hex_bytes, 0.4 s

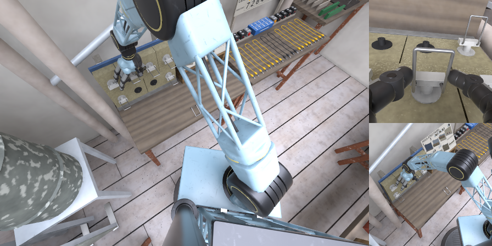R -294 696 616, -17 98 14, -80 -5 -59, 44, tips 0 -35 175, 30 94 177, 0 33 178, -30 94 176. Base. Camera 1015, 0 91 42, 100 0 0

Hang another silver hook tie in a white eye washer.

81B7F88AB7F9853805CFA8007E080C80080080080081C812800800800800800800
